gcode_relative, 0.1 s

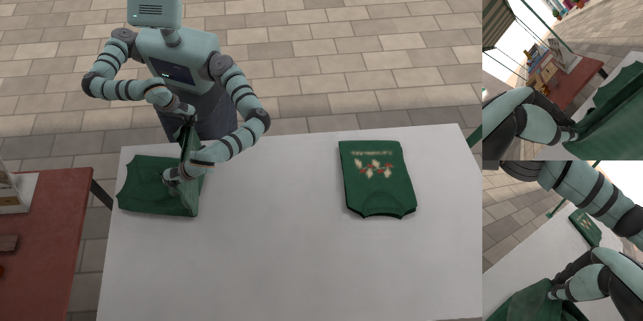R 335 188 304, 5 -11 -99, -36 92 -12, 0, tips 14 32 106, 19 44 106, 1 43 106. L 585 258 304, 4 -11 -99, -37 92 -12, 1, tips 14 -30 106, 19 -43 106, 5 -43 107. Base. Camera 935 674 1284, -45 -21 -87, -36 93 -4

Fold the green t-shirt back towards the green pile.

T1 G91 G1 X1.5 Y-5.9 Z-0.3 A0.0 B0.0 C0.0 S0.2
T2 G91 G1 X1.5 Y-6.3 Z-0.1 A0.0 B0.1 C-0.2 S0.0
M100 (base) -0.9 5.2 0.1
